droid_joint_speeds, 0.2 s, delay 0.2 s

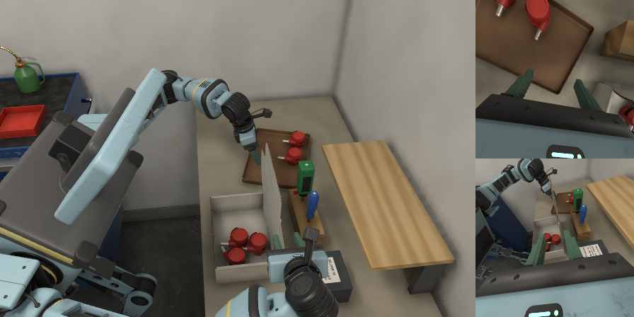R joints 121 12 -39 46 114 -98 -60, 631 -49 1069, -24 88 -42, 97 26 0, 35. L joints 131 80 -88 114 80 -83 46, 509 445 872, 33 6 -94, 21 -98 1, 80. Torso joints 282. Base. Camera 622 -578 1788, -13 73 -68, 99 16 -2

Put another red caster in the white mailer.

[0.01, 0.00, 0.00, 0.01, 0.00, 0.00, 0.02, 0.68, 0.05, -0.47, -0.12, -1.14, 0.16, 0.19, -0.67, 0.27, -0.007, 0.000, 0.000, 0.00]
